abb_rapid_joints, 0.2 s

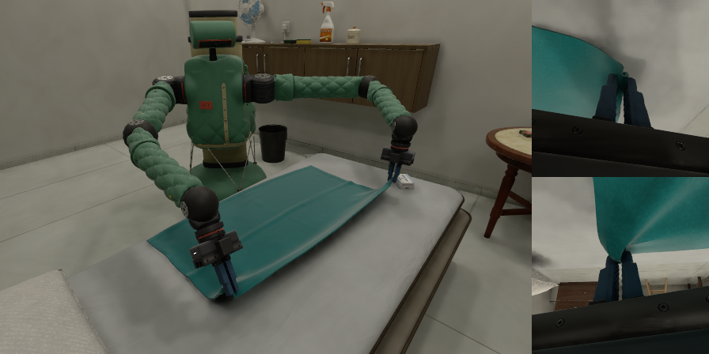R joints 83 1 -87 38 79 -48 -8, 1141 131 88, 52 33 -78, -69 71 -16, 6. L joints 79 92 -86 99 93 -77 -35, 611 740 82, 8 -8 -99, 67 74 -1, 10. Torso joints 175. Camera 1639 200 614, -90 3 -44, 4 100 -2
T_ROB_R: MoveAbsJ [83.0,0.8,-86.9,38.0,79.2,-47.6,-8.3], vmax, fine, tool0;
T_ROB_R: g_MoveTo 6.0;
T_ROB_L: MoveAbsJ [78.8,91.6,-85.7,99.3,92.9,-77.4,-34.8], vmax, fine, tool0;
T_ROB_L: g_MoveTo 9.9;
Set_torso [174.8];

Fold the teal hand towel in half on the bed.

T_ROB_R: MoveAbsJ [84.0,2.4,-85.8,40.5,81.4,-51.8,-16.6], vmax, fine, tool0;
T_ROB_R: g_MoveTo 0.0;
T_ROB_L: MoveAbsJ [79.3,93.2,-84.4,101.6,94.1,-78.6,-34.5], vmax, fine, tool0;
T_ROB_L: g_MoveTo 5.5;
